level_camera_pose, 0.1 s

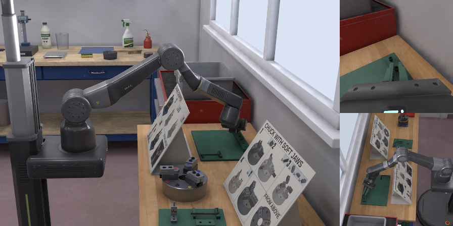R 338 751 1906, 31 55 78, 93 -1 -37, 12. Base. Camera 805, 0 33 94, 100 -1 0
R585688727531555578593499463012 B500500500

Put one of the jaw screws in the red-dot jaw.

R584684726531555578593499463000
